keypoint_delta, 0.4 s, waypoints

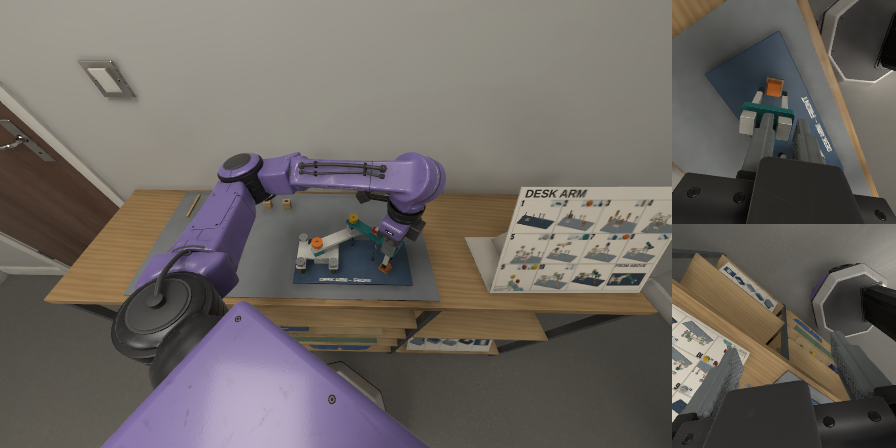R 468 316 21, 0 100 0, -64 0 -77, 94. L 133 457 293, 0 100 0, -63 0 -78, 23. Base. Head 34 52. Camera 618, 0 78 62, 100 0 0

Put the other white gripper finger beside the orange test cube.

R500500500499500501501500499 L476428485 B501500500
